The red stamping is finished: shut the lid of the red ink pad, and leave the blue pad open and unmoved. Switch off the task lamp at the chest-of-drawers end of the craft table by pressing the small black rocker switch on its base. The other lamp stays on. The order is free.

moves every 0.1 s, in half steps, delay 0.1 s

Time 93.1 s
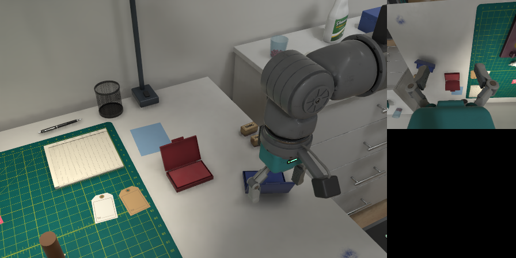C538 R529608353500600500410500457070e552559363

hold
R495500513499504504500
R487500531496510511500
R475498559491518518500
R463494585487526525487
R455490603484532528500
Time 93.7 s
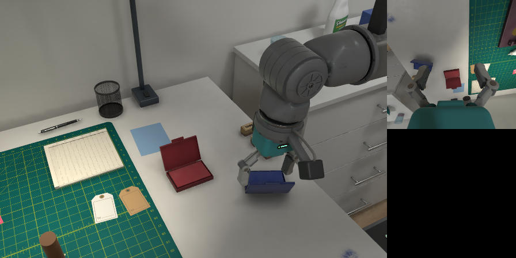C538 R523608366487599494406486470068e553559376

R451486612483536530478
R448484615484536528500
R449484613482536526479
R448484615481536523500
R448482615480536520477
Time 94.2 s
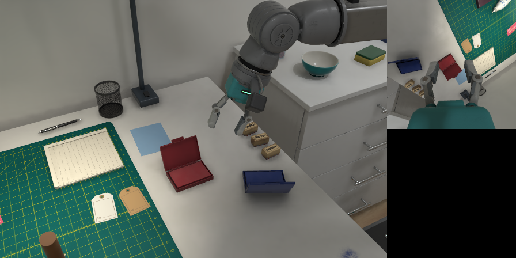C538 R510604396460591487408461506035e553559406

R446482615481536517500
R446484615481534512480
R446486615480534510500
R446490615478534507485
R444492614479534505500
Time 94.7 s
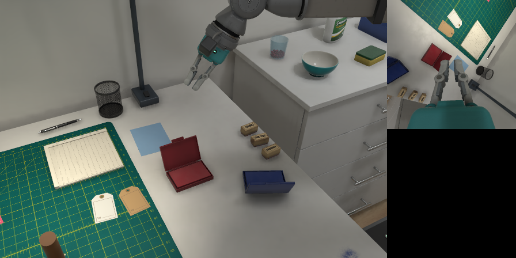C538 R495600428446583485421457544000e545559433

R444492614478536501500
R447494611477534498500
R453498602478530496500
R462500582482526498500
R474500554486518497500
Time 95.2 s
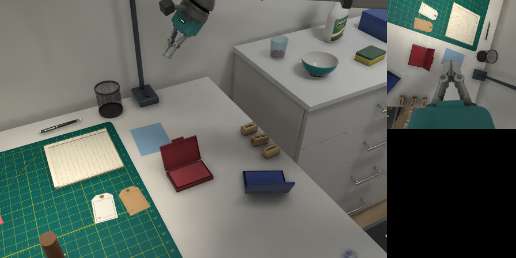C538 R481599456443581484438470572000e533559458

R486500527492510497500
R494498511
R499498502
hold
hold
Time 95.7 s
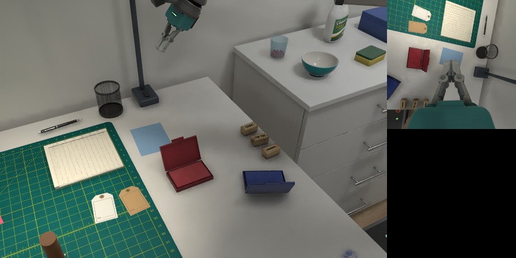C538 R479599460443581484441474576000e531559462

R500502500
R500508500e503510499
R500518500e503518499
R500526500e503528499
R501534498e503534499
R501542498e501540498
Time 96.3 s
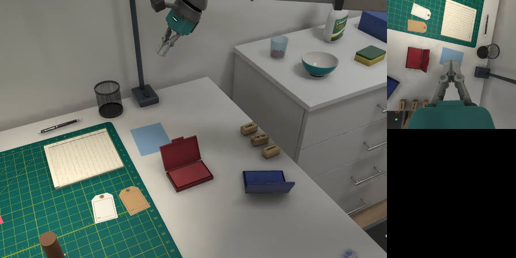C538 R479603460443581484441473576000e531565461

R500548500e498544499
R499554502e496544501
R500554500e496544499
R500552500e498542499
R500552500e500542500
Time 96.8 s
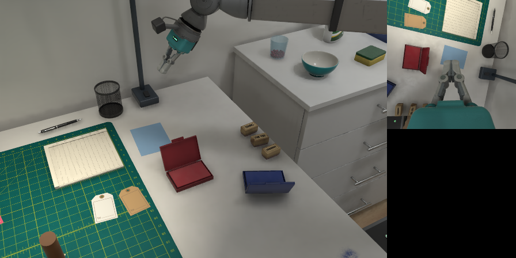C538 R479616460445582485440474576000e530577461

R500552500e500542500
R500550500e500544500
R500550500e502544501
R500550500e500544500
R500550500e500544500
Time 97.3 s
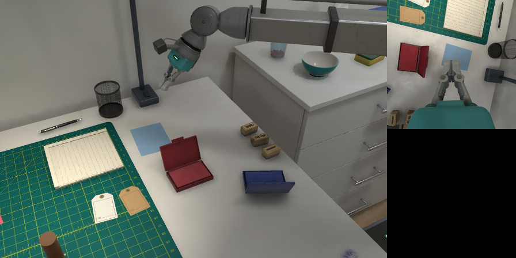C538 R479629460445582485440474576000e530590461

R500550500e500544500
R502552501e500544500
R500552500e500544500
R500550500e500542500
R500552500e498544499
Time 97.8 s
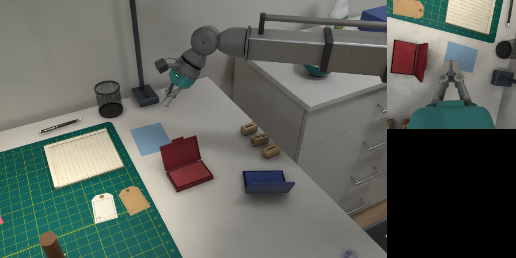C538 R479641460445582485440474576000e530602461

R500552500e500544500
R500552500e500544500
R500552500e500544500
R500552500e500544500
R500552500e500544500
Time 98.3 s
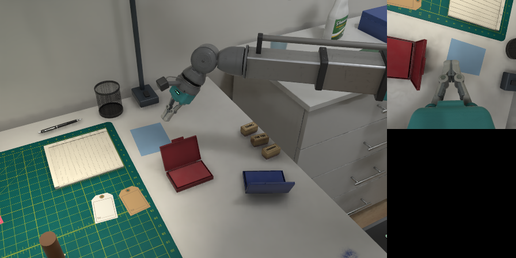C538 R479654460445582485440474576000e530615461

R500550500e501544498
R500552500e500544500
R500550500e502542501
R500544500e504544499
R502534501e506538500
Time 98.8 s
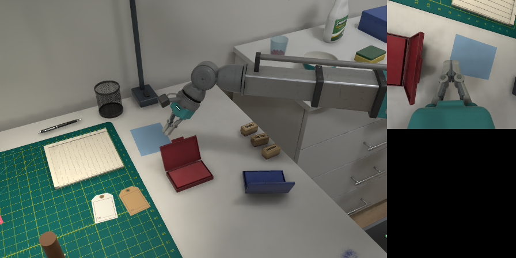C538 R479666460444582485440474576000e530627461

R502522501e504526499
R500510500e503512499
Re500504500
hold
hold
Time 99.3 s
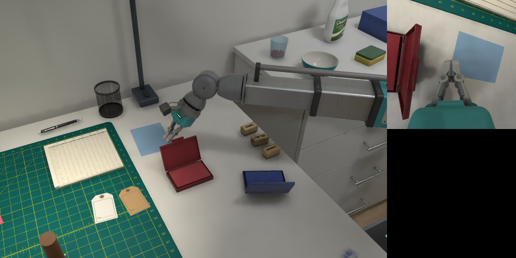C538 R479670460443581484441473576000e531631462

hold
R511500487
R520498473499498502500
R522490468499496510500
R518482468496496518500
R518476468493496521500
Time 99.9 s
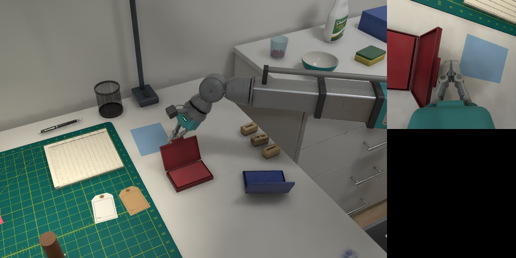C538 R483668454439577482441471575000e537631457

R517476464493494521500
R519480458494494517500
R523486453496494511500
R524498451499492504500
R523510449502492494500
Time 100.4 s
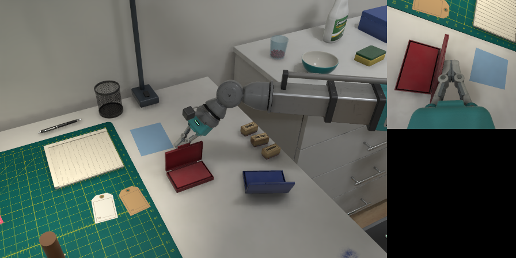C538 R489664442431568475440467573000e547631450

R521522452506494483500
R521528459509494476500
R518532466513494471500
R515534476514496467500
R510532484514498467500
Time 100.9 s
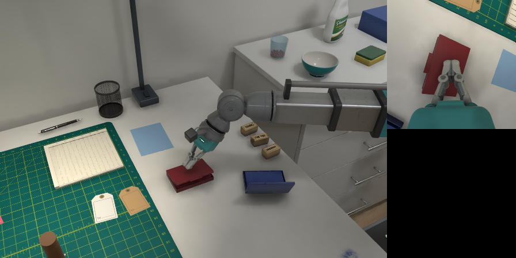C538 R495672431450584479430475567000e544631439

R503526491513500471500
R502518494508500477500
R501510496505500485500
hold
R500502500
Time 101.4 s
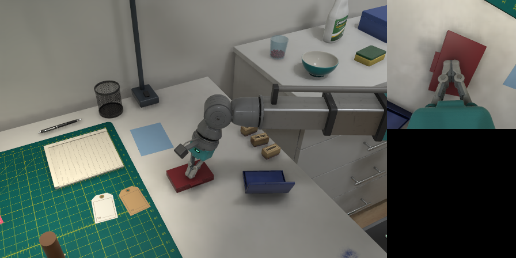C538 R495676430466593486426483565000e537631435

hold
hold
R499496502498500506500
R500490506495500513500
R498482518490502522500
R492474535488504528500
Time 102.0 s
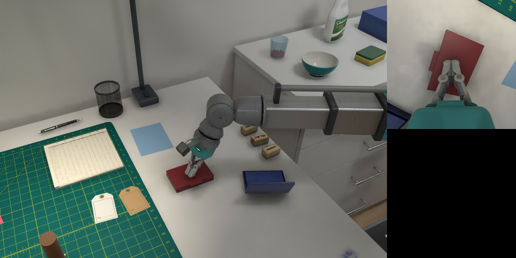C538 R495674432457589482428479566000e540631438

R482474562492510527500
R473478586496518522500
R469486597499520515500
R467492599503522510500
R467496597504522506500
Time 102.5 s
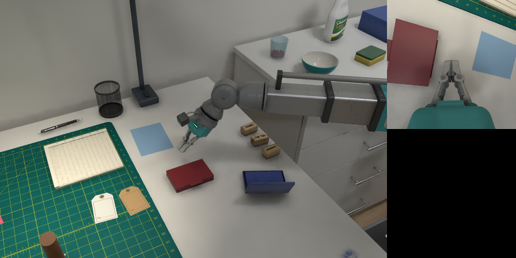C538 R488670454440579488444470577000e541631455

R469498597505520504500
R469496599505520504500
R467494597507520505500
R467494597507520505500
R467494597506520506500
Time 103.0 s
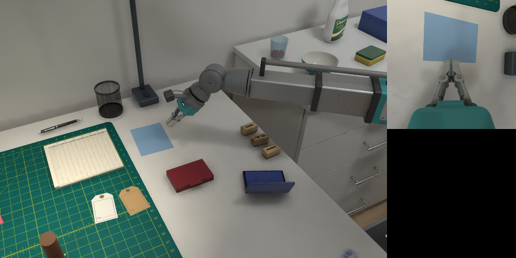C538 R479668481436577503460464584000e533631472

R469494597507520505500
R469494597508520503500
R467496597506520500500
R467498597506518500500
R467498592504518499500
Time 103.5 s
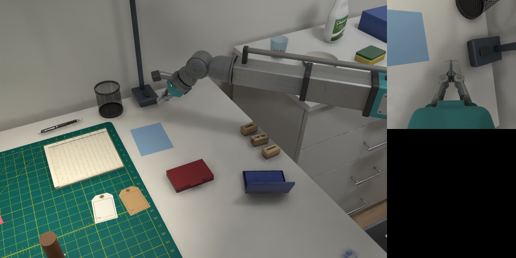C538 R470667508436575519477458588000e523631489

R471500585504516499500
R479500565504510499500
R487500542503506499500
R494498521
hold
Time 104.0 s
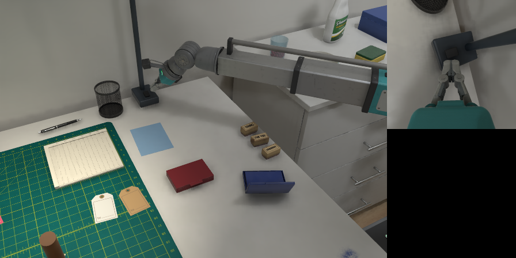C538 R465668524439575526484456589000e516631500

hold
hold
R484500509
R468504518499500497500
R461510524496502492500
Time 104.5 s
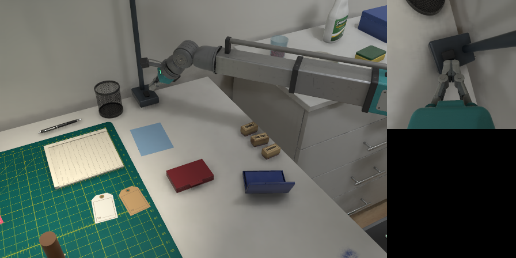C538 R461668525440576526484457589000e513631502

R467514522494502487500
R478516513493500485500
R490516505493500485500
R498512499494500487500
R500510500495500490500
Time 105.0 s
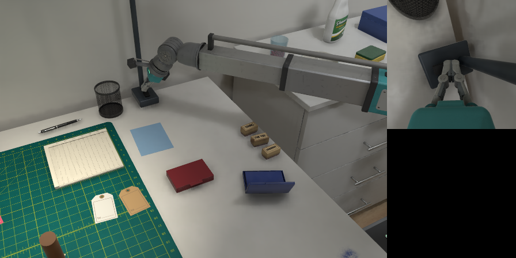C538 R456672529450584522480464591000e503631507

R500506500
hold
hold
R503496499502500505500
R508490496505500510500
R525482490507500515500
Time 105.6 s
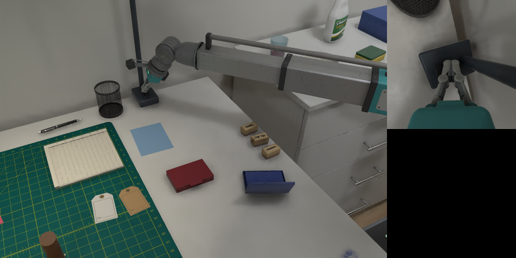C538 R456672529450584522480464591000e504631507

R543476481510500520536
R561480473508500518500
R568486469505500510540
R571492468502500505540
R571494468501500503540
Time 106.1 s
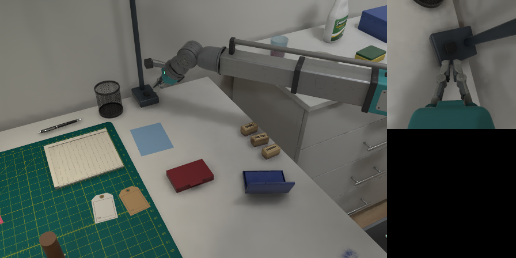C538 R471667522439575527485456589011e525631498

R570498470501500503540
R565500472499500502540
R550500478500500500537
R533500486
R515500493
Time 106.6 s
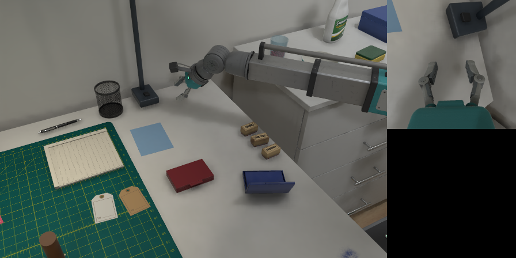C538 R487667515438573527486455588054e541631491

hold
hold
hold
R500498500
hold
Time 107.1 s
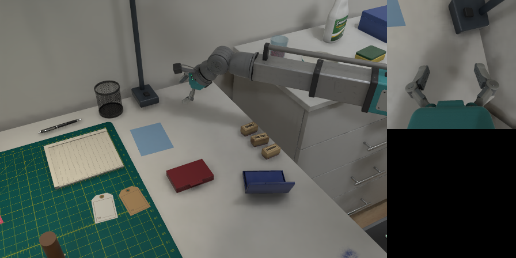C538 R488667515438574527486456588070e541631491

hold
hold
hold
hold
hold
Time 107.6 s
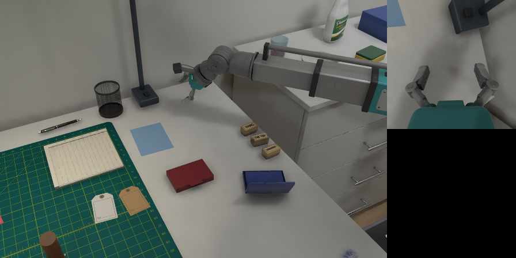C538 R488667515438574527486456588070e541631491

hold
hold
hold
hold
hold
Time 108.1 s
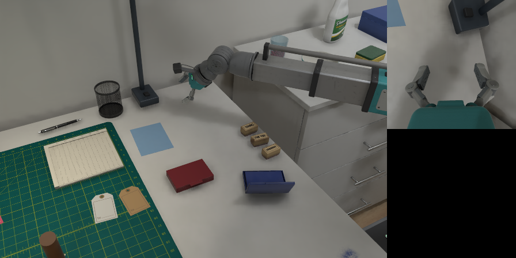C538 R488667515438574527486456588070e541631491

done
